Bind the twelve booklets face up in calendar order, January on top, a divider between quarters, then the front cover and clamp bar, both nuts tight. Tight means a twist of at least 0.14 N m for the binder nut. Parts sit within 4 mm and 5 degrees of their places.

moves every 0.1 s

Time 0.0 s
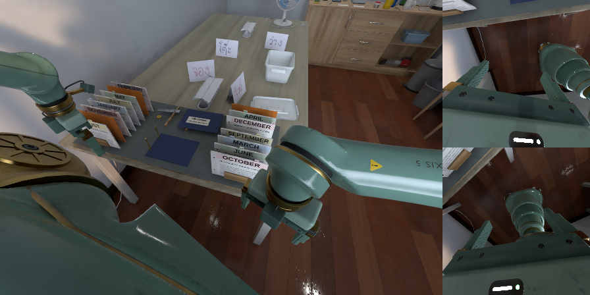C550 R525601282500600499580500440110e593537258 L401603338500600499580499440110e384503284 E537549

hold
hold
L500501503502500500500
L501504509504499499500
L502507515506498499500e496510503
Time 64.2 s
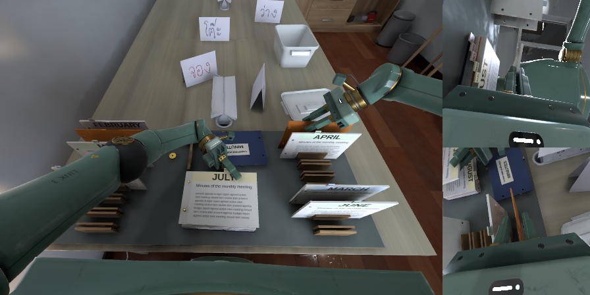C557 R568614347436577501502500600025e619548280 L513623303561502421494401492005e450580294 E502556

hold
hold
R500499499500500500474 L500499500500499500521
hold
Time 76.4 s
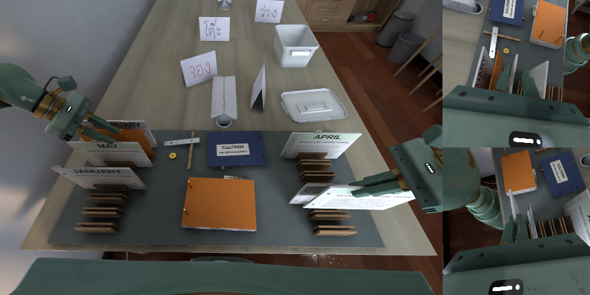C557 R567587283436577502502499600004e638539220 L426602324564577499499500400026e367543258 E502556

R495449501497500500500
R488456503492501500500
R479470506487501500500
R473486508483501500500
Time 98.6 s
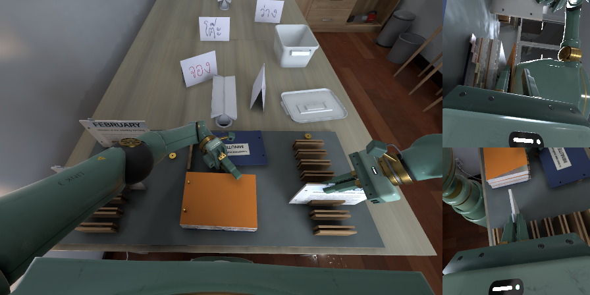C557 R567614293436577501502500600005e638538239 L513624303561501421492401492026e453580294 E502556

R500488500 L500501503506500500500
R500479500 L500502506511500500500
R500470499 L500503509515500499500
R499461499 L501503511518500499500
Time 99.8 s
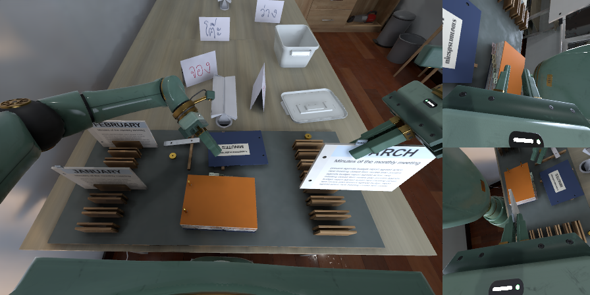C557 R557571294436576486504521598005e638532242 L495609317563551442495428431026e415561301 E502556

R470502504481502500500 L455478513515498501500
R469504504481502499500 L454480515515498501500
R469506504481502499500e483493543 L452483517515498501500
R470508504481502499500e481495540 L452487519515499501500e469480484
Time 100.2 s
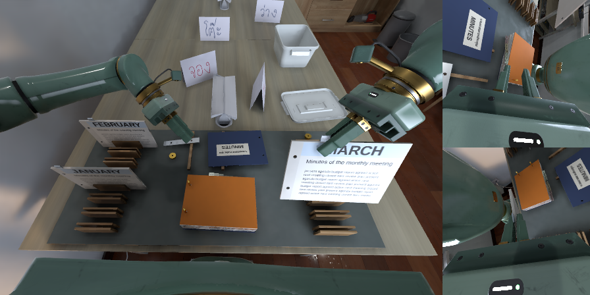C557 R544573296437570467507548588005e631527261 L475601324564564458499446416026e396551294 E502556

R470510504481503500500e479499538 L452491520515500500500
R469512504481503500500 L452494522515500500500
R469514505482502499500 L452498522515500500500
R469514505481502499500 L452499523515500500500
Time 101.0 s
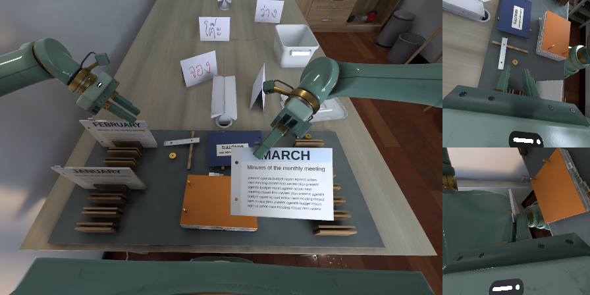C557 R517587300436543437513587547005e608537291 L434601343565576491498490401026e379545280 E502556

R466531506482502499500 L467504513512500500500
R465535506482502500500 L479503508508500501500
R466538506483503500500 L491502504
R467539506484503499500 L498500501501500500500
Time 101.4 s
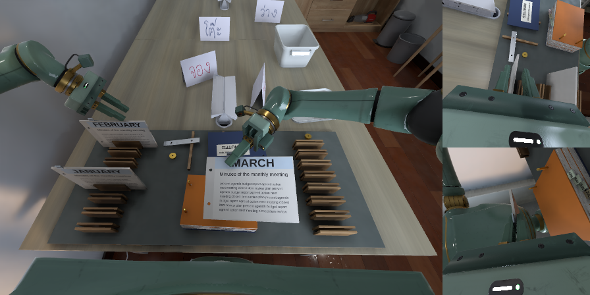C557 R502603303434526429515597522005e589552299 L426602346564577499498500400026e377545277 E502556

R469539506485503499500
R476534504489502499500
R487525501494501500500
R497515500
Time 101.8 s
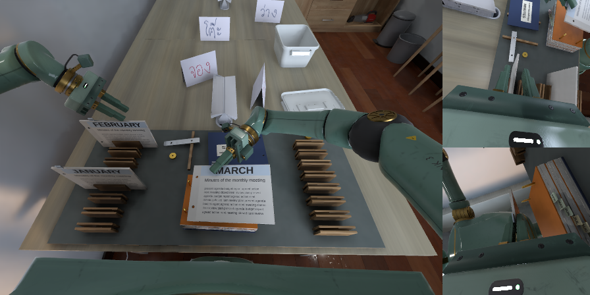C557 R493615304433516427516598508005e572566300 L426602346564577499498500400026e377546277 E502556

hold
R501501500
hold
hold
R492501500499500499500 L500505499
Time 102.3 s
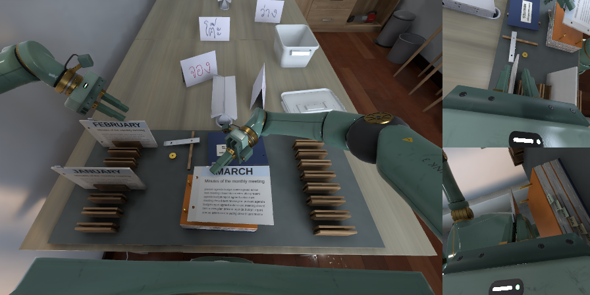C557 R493616304433517428516598508005e571567299 L426602346564577499498500400026e377546277 E502556

R485503500 L500512498
R483504500 L500520498
R486503500 L500524498
R492504500 L501521498
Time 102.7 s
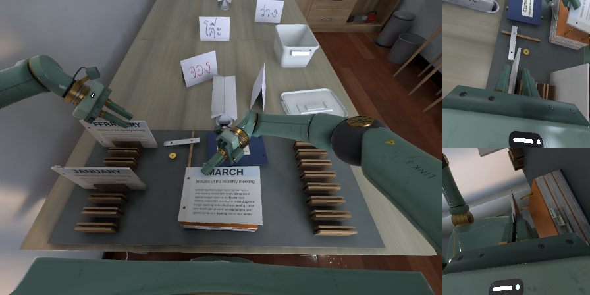C557 R487618304433517427516598507005e565569299 L426611345564576498498500400026e378549277 E502556

R497505499 L501515499
R500506499 L500507499
R500508500 L500502499
R500511500499499500500
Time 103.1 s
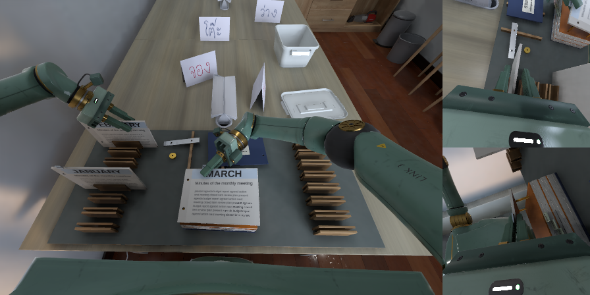C557 R486621305433516427516598507005e562571298 L426614345564576499498500400026e378551278 E502556

R500513499
R500510499
hold
hold
hold
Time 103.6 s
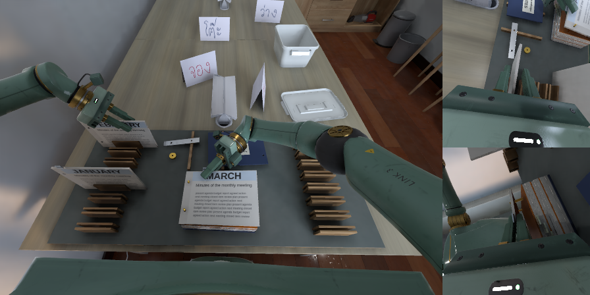C557 R486624304434516427516598507005e558573297 L426614345564577499498500400026e378551278 E502556

R500500500500500500521 L500500500500500500474
hold
hold
L500499499
R500499499501500500500 L500498499
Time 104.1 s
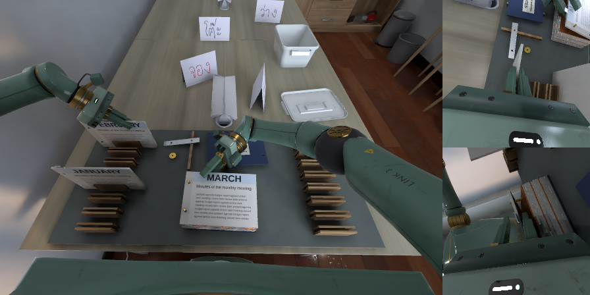C557 R486624305434516427516598507026e558573297 L426614345564576499498500400005e379551278 E502556

R500500501504500499500 L500492499
R500501504508500499500 L500484499
R501501507513500499500 L500475499
R501502509517500499500 L500467499
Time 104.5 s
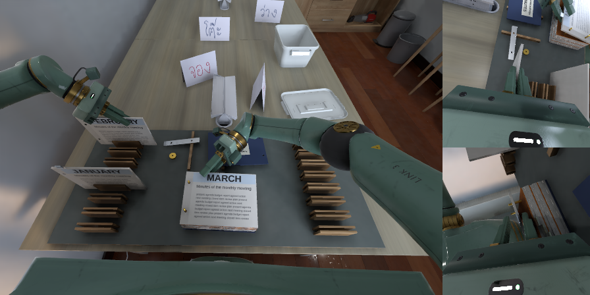C557 R486625306434525429517597518026e561571298 L426608345564577499498500400005e377548277 E502556

R501501510519500499500 L501458499
R502498510519501499500 L500452499
R505486512519500499500 L500448499
R510475514518499499500 L502447499e498478499
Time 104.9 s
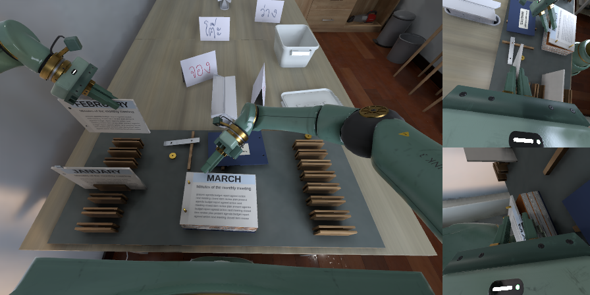C557 R487623311434544439518588544026e569563301 L426589345564577499499500400005e375541275 E502556

R522474513517496498500 L507450496497500500500
R534479511517494497500 L514456491493500500500
R541484510518493497500 L526473486488501500500
R542486510518493497500 L535489482484502500500
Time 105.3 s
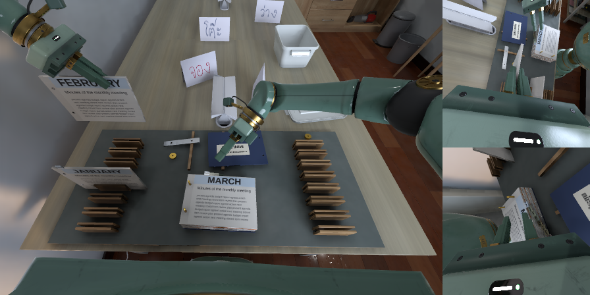C557 R500614317440561448517573567026e582549303 L432572342564576491499490401005e377534277 E502556

R541488511517493496500 L539499480481502500500
R540491512517493496500 L538502479481501500500
R540494515517493497500 L538504479481501500500
R539497516517492497500 L538505479481501500500
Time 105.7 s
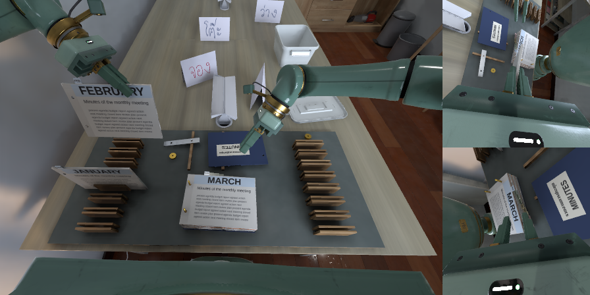C557 R517610322447576461512552584026e595539299 L448572334564571469497463407005e383535285 E502556

R538501519517492496500 L538507479481501500500
R536504522517493496500 L538509479482501500500
R535508524517494496500 L538511480482501500500
R534510525518493496500 L538512480481501500500
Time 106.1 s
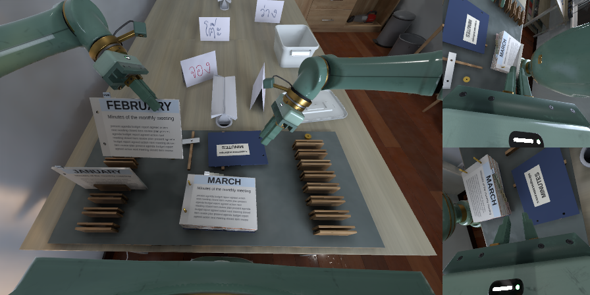C557 R533612332455586477505528596026e601535295 L465576325563559450495439421005e391540292 E502556

R533511527518493496500 L538513480481501500500e523514516
R532511526517494497500 L539515480481501500500
R527509522514495497500 L539516481481501500500
R519507516510496498500 L540518481482501500500
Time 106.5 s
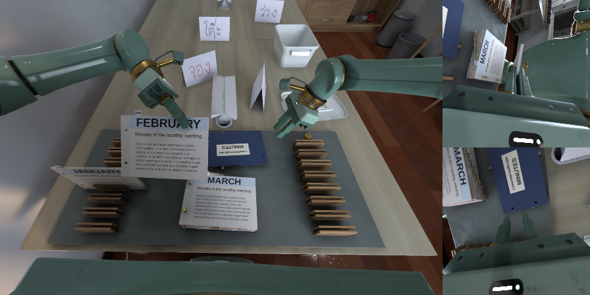C557 R546616342460592494496505600026e606535292 L482582317562542434494419442005e401547298 E502556

R510503508505498499500 L540521481482501500500
L540525482483500500500
L539528484484500500500
L537530485485500500500
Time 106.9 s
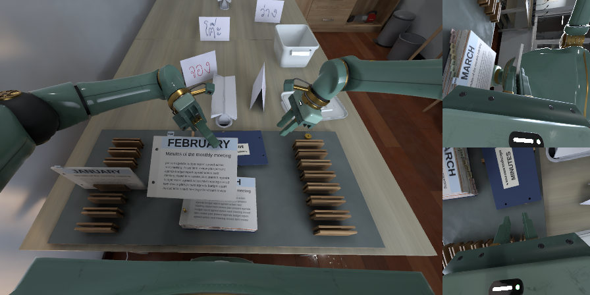C557 R548617345461592497494500600026e607535292 L499593309561524425493407465005e416559302 E502556

L537532486486501500500
L537533486487500500500
L535533487487500500500
R500500499 L531531488488500500500
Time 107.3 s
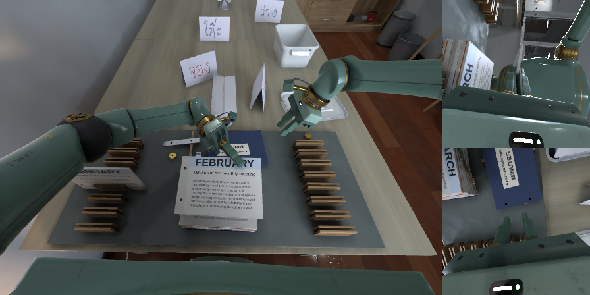C557 R548617345461592497494500600026e606535292 L515607304560507420492401485005e436572300 E502556

L520525493493500501500
L508518497498500501500
L501509500
hold
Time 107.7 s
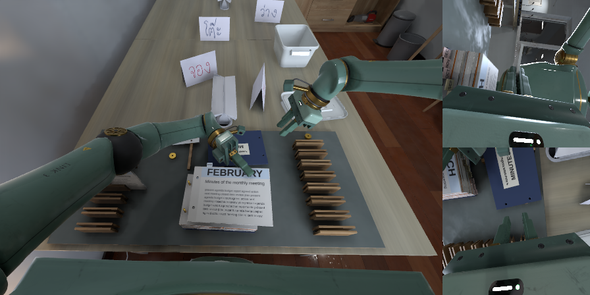C557 R548618345461592497494500600026e607535292 L520615302560502420493401491005e448577297 E502556

hold
hold
L491501500499499500500
L483503501498499500500
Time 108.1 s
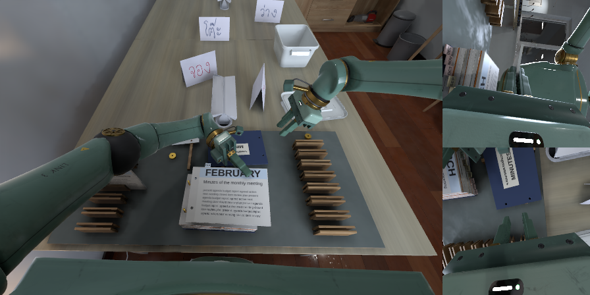C557 R548618345461592497494500600026e606535292 L518615302561502421493401492005e446577297 E502556

L482503502498499500500
L487502501
L492503500499500501500
L496505499
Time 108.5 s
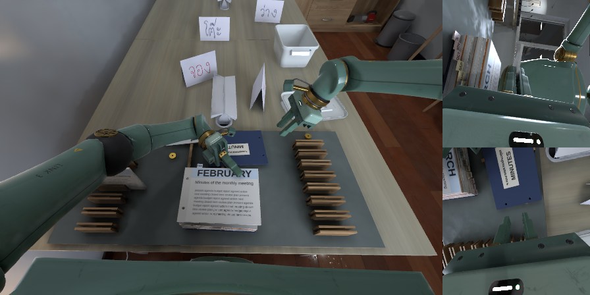C557 R548618345461592497494500600026e606535292 L513617303561501421493400493005e442578297 E502556

L499506499
L500507500
L500511500
L500514499
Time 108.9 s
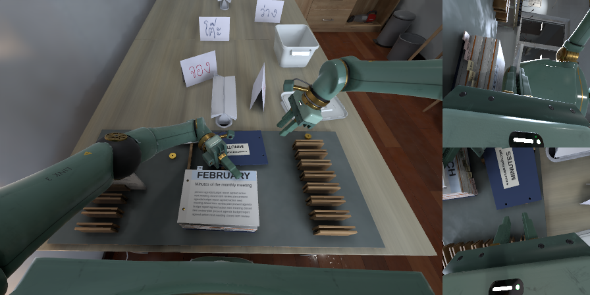C557 R548618345461592497494500600026e606535292 L513621303561501421494400494005e446579296 E502556

L501509499
L500504499
hold
hold
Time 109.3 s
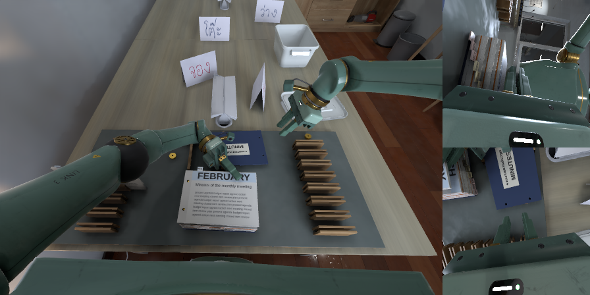C557 R548618345461592497494500600026e606535292 L513623303561501421495400495005e450580295 E502556

L500496499
L500492499
L500493500
hold
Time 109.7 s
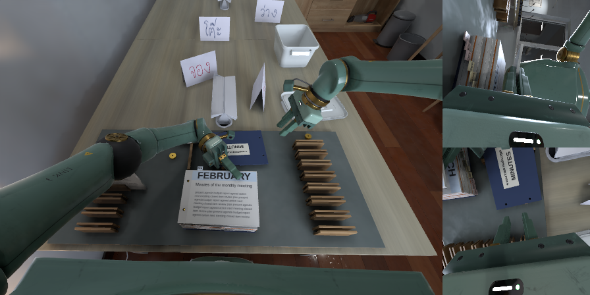C557 R548618345461592497494500600026e607535292 L513621303561501421493400493005e447579296 E502556

L501499500
L501501500
L500505499
L500507499
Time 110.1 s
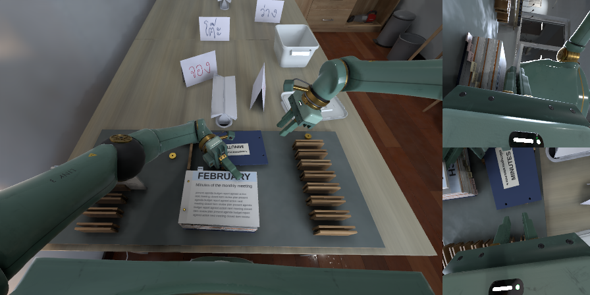C557 R548618345461592497494500600026e607535292 L513622303561501421493400494005e448579295 E502556

L500504499
hold
hold
L500499500500500500517
hold
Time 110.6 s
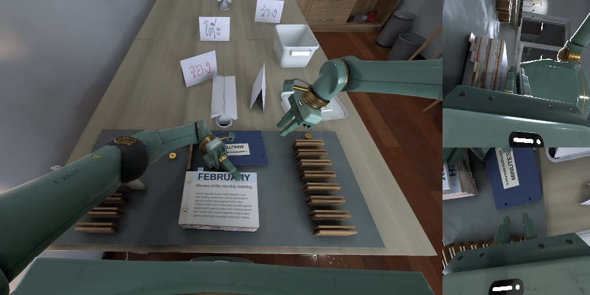C557 R548618345461592497494500600026e607535292 L513623303561501421493400493006e451580295 E502556

hold
hold
L500500500501500500500
L500501502505500499500
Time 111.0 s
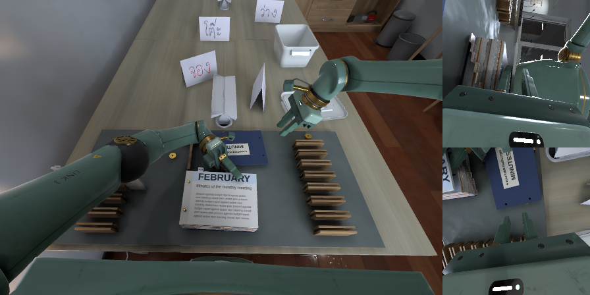C557 R548618345461592497494500600026e607535292 L513623303561502421493401492022e451580295 E502556

L500501506510500499500
L500501509515500499500
L500502510518500499500
L501501511519499499500
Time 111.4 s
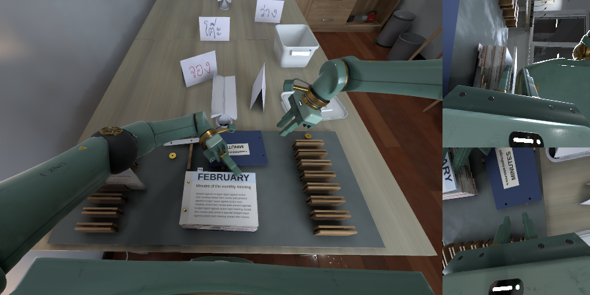C557 R548618345461592497494500600026e607535292 L513624307561519423492405470022e445576298 E502556

L500498511520499499500
L493483511519499499500
L484469509517499500500
L470466504517498501500
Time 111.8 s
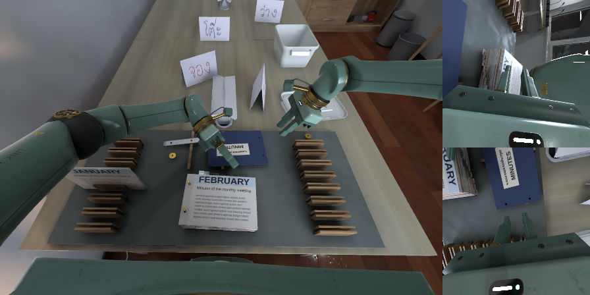C557 R548618344461592497494500600026e606535292 L509616311562539432492417445022e429569301 E502556

L458471498517498501500
L452475494517498501500
L451477493516498501500
L450479494516498501500
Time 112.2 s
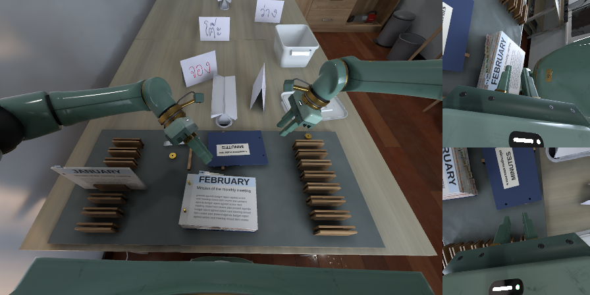C557 R548618345461592497494500600026e607536292 L489605309564556447496433426022e402557296 E502556

L449482494516498501500
L448485494516499501500
L447489494516500501500
L445493494517500501500
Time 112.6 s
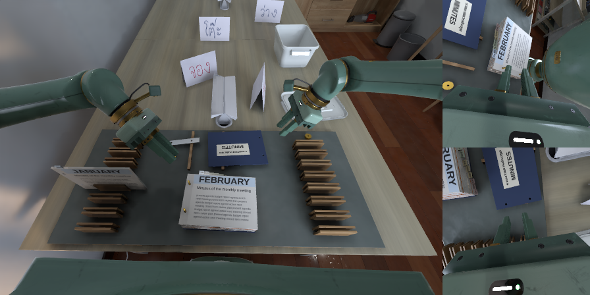C557 R548618345461592497494500600026e607536292 L467599306564568464499454411022e381548281 E502556

L445497494517500501500
L444500495516501500500
L444502495516501500500
L444504496517501501500
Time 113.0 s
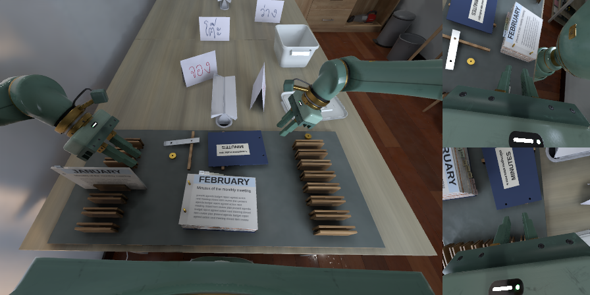C557 R548618344461592497494500600026e607536292 L444599304565574483499478402022e367543260 E502556

L446506496518501501500
L455507497516500500500
L465505498512500500500
L480503499506500500500
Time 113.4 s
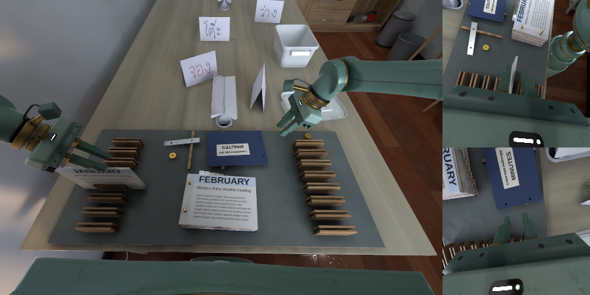C557 R548618345461592497494500600026e607536292 L426602303564576499499499400022e362538242 E502556

L493501500502500500500
L499501500
hold
hold
hold
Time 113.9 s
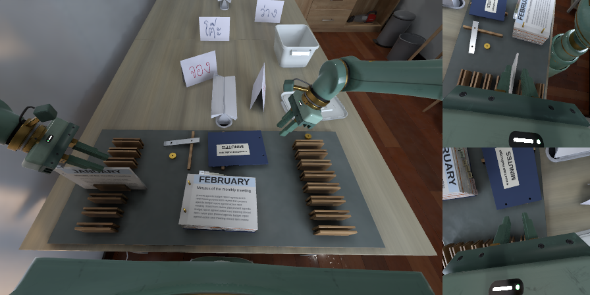C557 R548618345461592497494500600026e607535292 L426602303565576499499500400022e362538241 E502556

L500505499500500500504
L500512499
L500520500
L500524500
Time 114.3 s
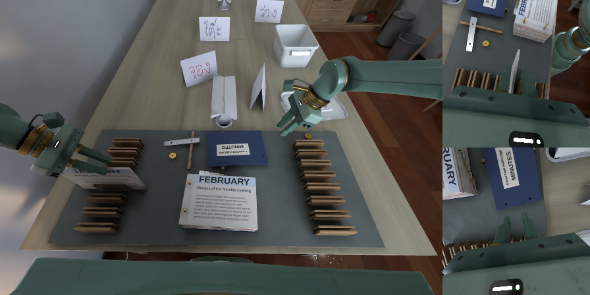C557 R548618345461592497494500600026e607535292 L426608303565576499499500400022e362539242 E502556

L500521499
L500515499
L500508500
L500502500
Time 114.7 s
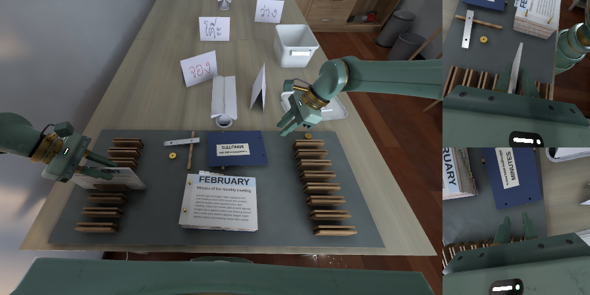C557 R548618345461592497494500600026e607535292 L426614303565576499499500400026e363541244 E502556

hold
hold
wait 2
L500500500500500501474
hold
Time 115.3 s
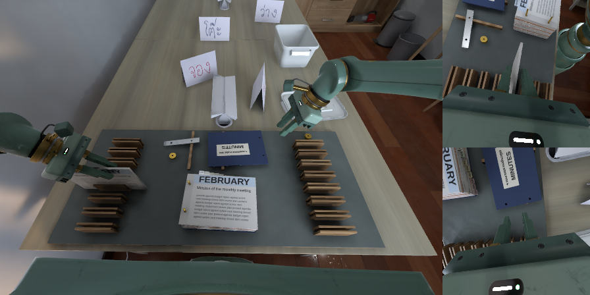C557 R548618345461592497494500600026e607535292 L425614303564577499499500400005e363541244 E502556

hold
hold
L500496499
L500489499
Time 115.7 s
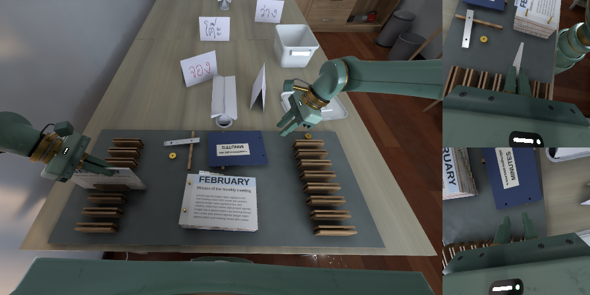C557 R548618344461592497494500600026e607535292 L426613303564577499499500400005e363541244 E502556

L500480500
L501471500
L500463499
L500456499
